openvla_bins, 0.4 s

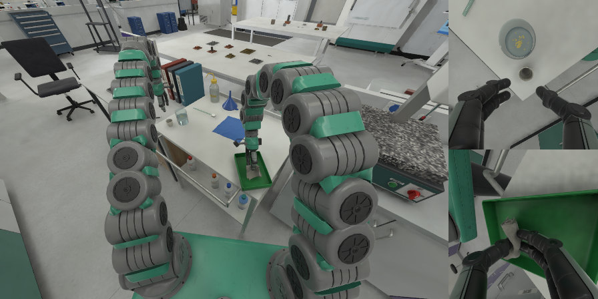R 132 77 721, 7 94 33, -12 -32 94, 0, tips 0 -19 144, 12 -3 145, -12 -2 145. L -354 -256 886, -1 63 77, 13 77 -63, 41, tips 0 29 145, 12 -28 147, -12 -29 147. Camera 639, 0 -66 -75

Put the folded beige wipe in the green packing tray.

127 130 138 125 128 128 0 128 128 128 128 128 128 128 128 128 128 128 128 128 128 128 83 128 128 128 128 128 128 128 128 128
